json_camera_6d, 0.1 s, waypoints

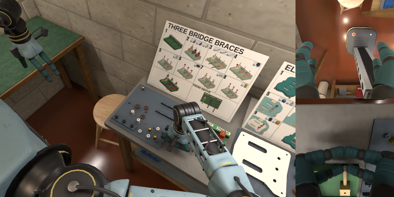R 112 176 733, -2 59 81, -85 -43 30, 0, tips 19 -6 107, 19 5 107, -19 9 109, -19 -9 108. L -404 -112 695, -2 59 81, 86 43 -29, 112, tips 19 66 131, 19 -66 131, -19 -66 131, -19 66 131. Base. Camera 1553, 2 -59 -81
{"right": {"position": [0.112, 0.176, 0.733], "rotation": [-0.525, 0.680, -0.512, -0.851, -0.434, 0.296], "gripper": 0.000, "thumb": [0.019, -0.006, 0.107], "index": [0.019, 0.005, 0.107], "middle": [-0.019, 0.009, 0.109], "ring": [-0.019, -0.009, 0.108]}, "left": {"position": [-0.404, -0.112, 0.695], "rotation": [0.517, -0.684, 0.515, 0.855, 0.430, -0.288], "gripper": 0.112, "thumb": [0.019, 0.066, 0.131], "index": [0.019, -0.066, 0.131], "middle": [-0.019, -0.066, 0.131], "ring": [-0.019, 0.066, 0.131]}, "base": [0.000, 0.000, 0.000]}

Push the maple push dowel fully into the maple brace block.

{"right": {"position": [0.113, 0.175, 0.734], "rotation": [-0.525, 0.683, -0.508, -0.851, -0.438, 0.290], "gripper": 0.000, "thumb": [0.019, -0.006, 0.106], "index": [0.019, 0.003, 0.105], "middle": [-0.019, 0.003, 0.105], "ring": [-0.019, -0.004, 0.104]}, "left": {"position": [-0.404, -0.112, 0.695], "rotation": [0.517, -0.684, 0.514, 0.855, 0.430, -0.288], "gripper": 0.112, "thumb": [0.019, 0.066, 0.131], "index": [0.019, -0.066, 0.131], "middle": [-0.019, -0.066, 0.131], "ring": [-0.019, 0.066, 0.131]}, "base": [0.000, 0.000, 0.000]}
